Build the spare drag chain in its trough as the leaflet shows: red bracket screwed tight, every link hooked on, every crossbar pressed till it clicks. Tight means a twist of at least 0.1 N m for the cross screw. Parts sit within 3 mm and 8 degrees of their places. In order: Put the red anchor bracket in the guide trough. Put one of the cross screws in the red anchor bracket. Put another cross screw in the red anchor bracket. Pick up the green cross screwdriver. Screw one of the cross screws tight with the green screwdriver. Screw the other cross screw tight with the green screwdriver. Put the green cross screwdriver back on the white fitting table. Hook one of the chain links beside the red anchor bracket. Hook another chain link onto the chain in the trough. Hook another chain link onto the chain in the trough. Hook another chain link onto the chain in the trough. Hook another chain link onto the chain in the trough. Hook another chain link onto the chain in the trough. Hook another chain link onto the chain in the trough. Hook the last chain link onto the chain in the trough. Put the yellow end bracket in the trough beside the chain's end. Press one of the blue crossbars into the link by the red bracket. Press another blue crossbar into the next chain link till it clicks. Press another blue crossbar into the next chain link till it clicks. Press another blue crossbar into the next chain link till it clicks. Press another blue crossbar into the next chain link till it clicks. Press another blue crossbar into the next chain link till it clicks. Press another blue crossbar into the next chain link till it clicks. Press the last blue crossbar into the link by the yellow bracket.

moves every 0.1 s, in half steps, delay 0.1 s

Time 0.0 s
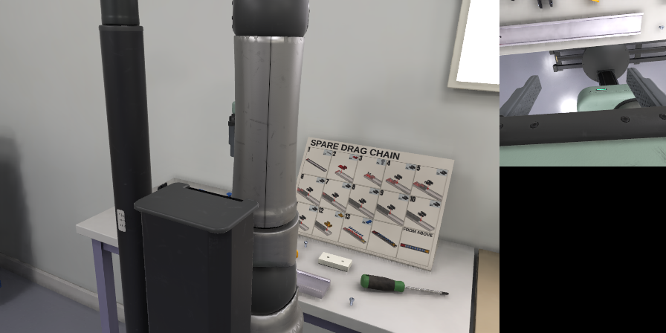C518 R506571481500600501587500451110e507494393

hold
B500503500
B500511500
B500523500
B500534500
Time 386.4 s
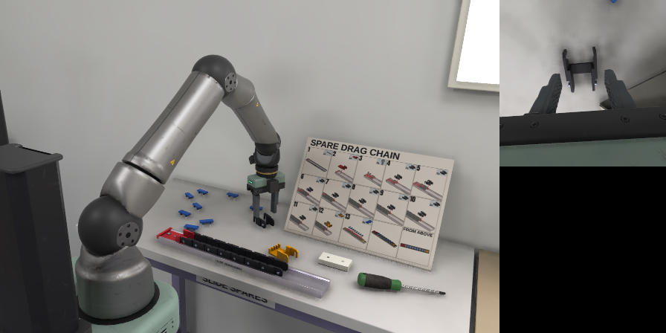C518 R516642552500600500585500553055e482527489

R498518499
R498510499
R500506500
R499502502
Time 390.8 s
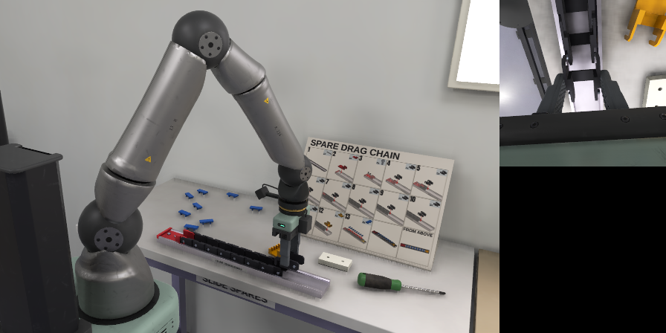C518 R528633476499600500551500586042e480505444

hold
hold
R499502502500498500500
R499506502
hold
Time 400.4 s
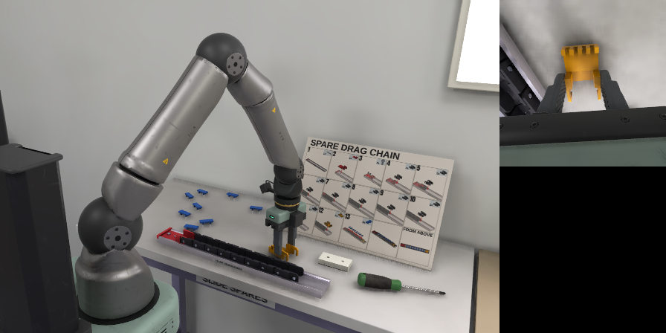C518 R528641504500600500574500567042e486513461

R503470495500526500500
R502476492499532502500
R503480490499534502500
R502482492500534500500
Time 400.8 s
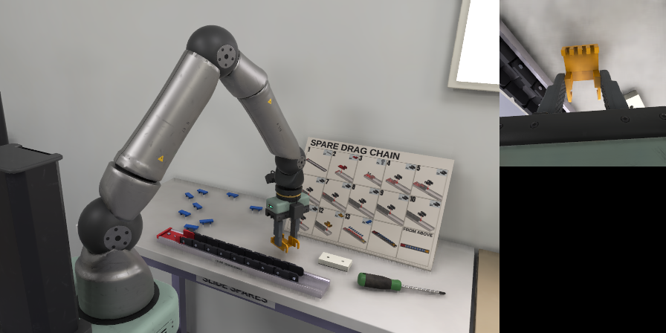C518 R528634502499600500586501551042e482510460

R500484491500534500500
R501486489500534500500
R504486489500536500500
R501488489500536500500
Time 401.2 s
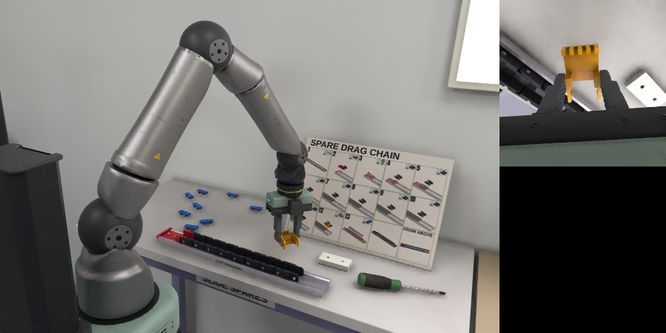C518 R529631500499600500597500526042e479508459

R501490489500534500500
R501490489500534500500
R504492489500534500500
R504494489500534500500
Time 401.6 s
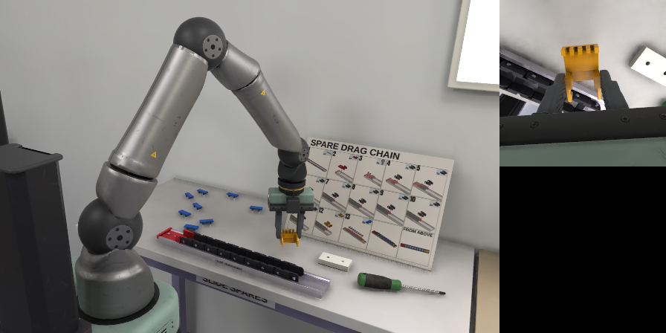C518 R529629497500600501600500499042e477507459

R504494489500534500500
R504494489500534500500
R505496487500534500500
R505496487500534500500
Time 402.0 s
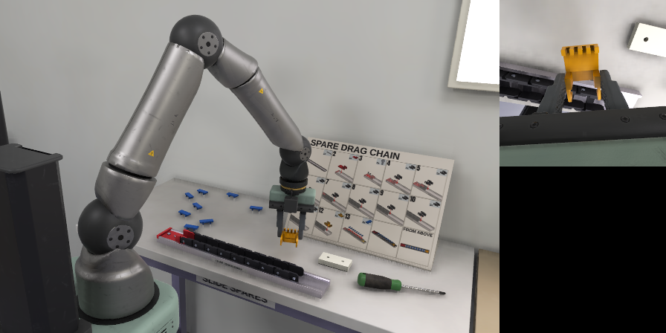C518 R530627495500600501596500473042e475506459

R504496489500536500500
R504496489500536500500
R505498487500534500500
R505498487500534500500
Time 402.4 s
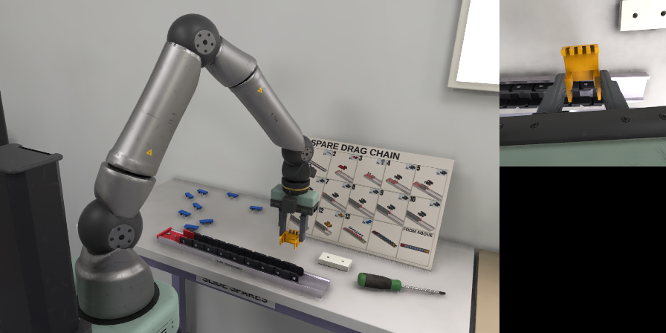C518 R531627492500600501584501445042e474506459

R505498487500534500500
R503498486500534500500
R503498486500534500500
R505498487500534500500
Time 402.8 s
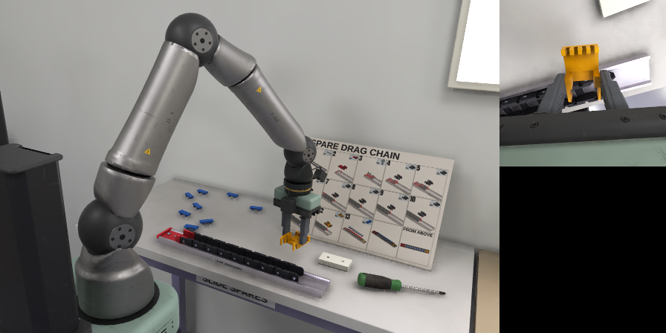C518 R532626489500600501566501425042e473505459

R505498487500534500500
R504500489500534500500
R502500488500536500500
R503500486499536502500
